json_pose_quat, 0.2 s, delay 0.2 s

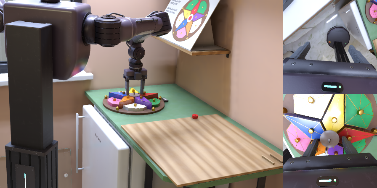R 561 -203 65, 0 0 -100, 61 -79 0, 67. L 358 218 415, 0 0 -100, 0 -100 0, 110. Base. Camera -1447 -763 755, 92 24 -32, 27 -96 5
{"right": {"position": [0.561, -0.203, 0.065], "rotation": [0.001, 0.946, 0.323, -0.002], "gripper": 0.067}, "left": {"position": [0.358, 0.218, 0.415], "rotation": [0.000, 1.000, 0.000, -0.001], "gripper": 0.110}, "base": [0.000, 0.000, 0.000]}

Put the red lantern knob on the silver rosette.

{"right": {"position": [0.526, -0.239, 0.091], "rotation": [-0.010, 0.946, 0.323, 0.036]}}
